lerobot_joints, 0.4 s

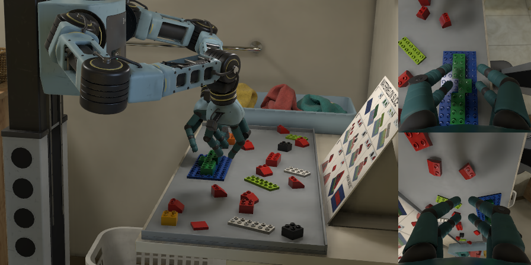R joints 65 62 -70 119 85 -76 -110, 430 -165 118, 9 31 -95, -96 27 0, 12, tips 19 -14 131, 19 14 131, -19 14 131, -19 -14 131. L joints 75 44 -97 122 -98 47 -107, 357 -9 75, -2 -57 -82, -100 3 0, 44, tips 19 30 131, 19 -30 131, -19 -30 132, -19 30 131. Torso joints 681. Base. Camera 552 -1675 559, -12 96 -26, 99 13 3
{"right_j1.pos": 65.3, "right_j2.pos": 62.2, "right_j3.pos": -70.3, "right_j4.pos": 119.4, "right_j5.pos": 85.4, "right_j6.pos": -75.5, "right_j7.pos": -110.0, "right_grip.pos": 11, "right_thumb_x.pos": 18.6, "right_thumb_y.pos": -14.0, "right_thumb_z.pos": 131.0, "right_index_x.pos": 18.6, "right_index_y.pos": 14.4, "right_index_z.pos": 131.0, "right_middle_x.pos": -18.6, "right_middle_y.pos": 14.4, "right_middle_z.pos": 131.0, "right_ring_x.pos": -18.6, "right_ring_y.pos": -14.4, "right_ring_z.pos": 131.0, "left_j1.pos": 75.4, "left_j2.pos": 44.3, "left_j3.pos": -97.0, "left_j4.pos": 121.7, "left_j5.pos": -98.5, "left_j6.pos": 47.0, "left_j7.pos": -106.9, "left_grip.pos": 39, "left_thumb_x.pos": 18.6, "left_thumb_y.pos": 29.8, "left_thumb_z.pos": 131.1, "left_index_x.pos": 18.6, "left_index_y.pos": -29.9, "left_index_z.pos": 131.3, "left_middle_x.pos": -18.6, "left_middle_y.pos": -30.5, "left_middle_z.pos": 131.7, "left_ring_x.pos": -18.6, "left_ring_y.pos": 29.5, "left_ring_z.pos": 131.3, "t1.pos": 681.4, "forward.pos": 0.0, "left.pos": 0.0, "turn_left.pos": 0.0}

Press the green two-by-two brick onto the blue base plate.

{"right_j1.pos": 63.0, "right_j2.pos": 58.1, "right_j3.pos": -75.8, "right_j4.pos": 124.8, "right_j5.pos": 81.2, "right_j6.pos": -72.2, "right_j7.pos": -114.3, "right_grip.pos": 11, "right_thumb_x.pos": 18.6, "right_thumb_y.pos": -14.1, "right_thumb_z.pos": 131.0, "right_index_x.pos": 18.6, "right_index_y.pos": 14.3, "right_index_z.pos": 131.0, "right_middle_x.pos": -18.6, "right_middle_y.pos": 14.3, "right_middle_z.pos": 131.0, "right_ring_x.pos": -18.6, "right_ring_y.pos": -14.4, "right_ring_z.pos": 131.0, "left_j1.pos": 75.4, "left_j2.pos": 44.3, "left_j3.pos": -97.0, "left_j4.pos": 121.7, "left_j5.pos": -98.4, "left_j6.pos": 47.1, "left_j7.pos": -106.9, "left_grip.pos": 39, "left_thumb_x.pos": 18.6, "left_thumb_y.pos": 29.9, "left_thumb_z.pos": 131.5, "left_index_x.pos": 18.6, "left_index_y.pos": -30.3, "left_index_z.pos": 131.3, "left_middle_x.pos": -18.6, "left_middle_y.pos": -30.5, "left_middle_z.pos": 131.7, "left_ring_x.pos": -18.6, "left_ring_y.pos": 29.9, "left_ring_z.pos": 131.4, "t1.pos": 681.0, "forward.pos": -0.1, "left.pos": 0.0, "turn_left.pos": 0.0}
